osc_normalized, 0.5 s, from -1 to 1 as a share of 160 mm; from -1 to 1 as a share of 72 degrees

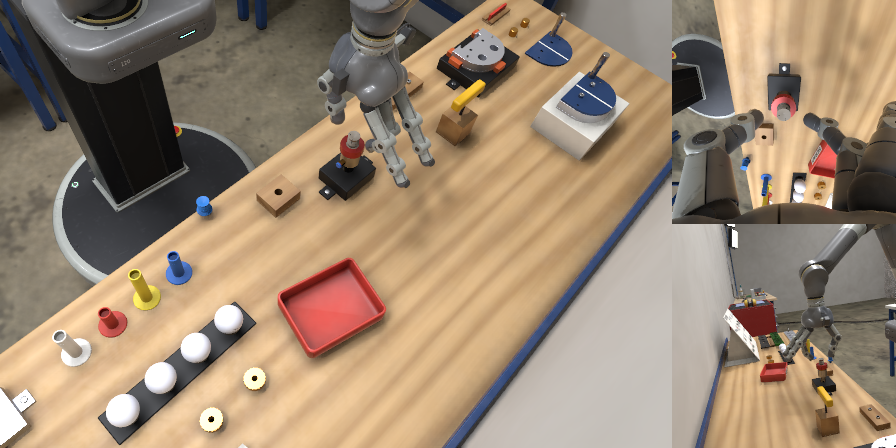R 530 177 142, 0 0 -100, 100 7 0, 54, tips 0 -40 176, 30 125 157, 0 37 178, -30 125 157. Camera 904 -278 809, -33 40 -86, 66 75 9

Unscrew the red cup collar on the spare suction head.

[0.003, 0.000, -0.041, -0.001, 0.000, -0.129, 0.38, 0.000, 0.016, 0.000, 0.000, -0.007, -0.002, 0.000, -0.017, 0.000, 0.000, -0.007, -0.002]
